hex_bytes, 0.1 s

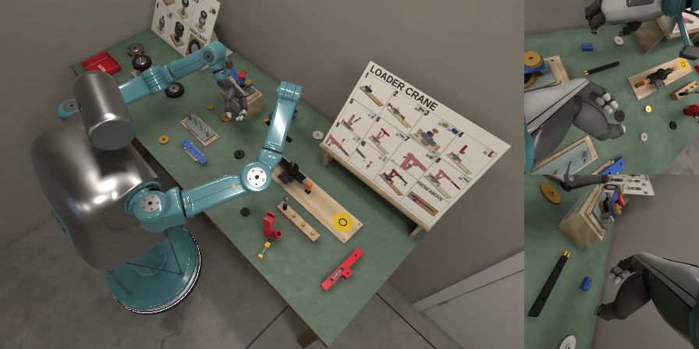R 109 912 867, 39 91 17, -34 -2 94, 56, tips 15 11 124, 24 82 125, 6 82 125. L -99 894 797, -7 52 -85, -66 -67 -35, 34, tips 15 -23 125, 24 -71 125, 7 -71 126. Base. Camera 1043, 0 85 52, 100 0 0

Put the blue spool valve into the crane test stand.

84F8A08CF7CC7DB76E6A4800800800800800800800800800800800800800800800A5B800800800800800800800800800800800800
